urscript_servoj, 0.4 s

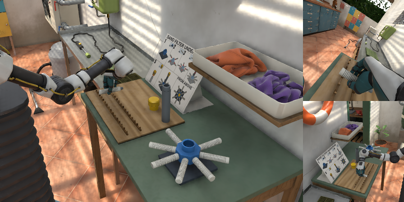R joints 42 -6 63 41 -96 -61, 555 -35 84, -13 18 -98, 25 96 14, 18, tips 16 28 125, 21 61 126, 4 61 125, -12 60 122, -28 57 109. Torso joints 430. Base. Camera -153 -1169 832, 56 64 -53, 75 -67 -1
servoj([0.7390, -0.1062, 1.1058, 0.7208, -1.6797, -1.0611])
rq_move(208)
set_thumb([0.016, 0.028, 0.125])
set_index([0.021, 0.061, 0.126])
set_middle([0.004, 0.061, 0.125])
set_ring([-0.012, 0.060, 0.122])
set_little([-0.028, 0.057, 0.109])
set_torso([0.430])
set_base([0.000, 0.000, 0.0000])

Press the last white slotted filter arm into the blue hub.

servoj([0.6296, -0.0156, 1.3618, 0.7518, -1.6460, -0.8293])
rq_move(247)
set_thumb([0.016, 0.052, 0.116])
set_index([0.020, 0.047, 0.121])
set_middle([0.004, 0.056, 0.123])
set_ring([-0.013, 0.056, 0.120])
